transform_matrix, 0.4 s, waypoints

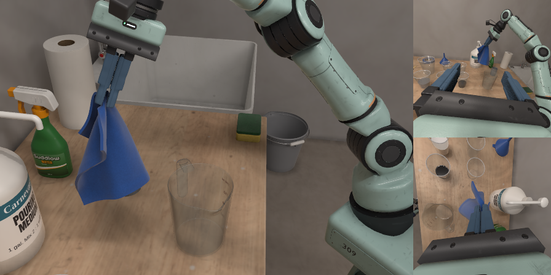R 464 -347 348, 45 4 -89, 77 -51 37, 5. L 230 76 378, 54 -84 -7, -84 -54 1, 94. Camera 666 134 643, -51 -63 -59, -79 61 3
right matrix: 0.444 0.774 0.451 0.464 0.857 -0.514 0.037 -0.347 0.261 0.370 -0.892 0.348; gripper: 0.005
left matrix: 0.044 -0.839 0.542 0.230 -0.055 -0.544 -0.838 0.076 0.998 0.007 -0.070 0.378; gripper: 0.094

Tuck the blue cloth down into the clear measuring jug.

right matrix: 0.444 0.774 0.452 0.463 0.857 -0.514 0.037 -0.348 0.261 0.371 -0.891 0.340; gripper: 0.007
left matrix: 0.044 -0.839 0.542 0.230 -0.055 -0.543 -0.838 0.076 0.998 0.008 -0.070 0.378
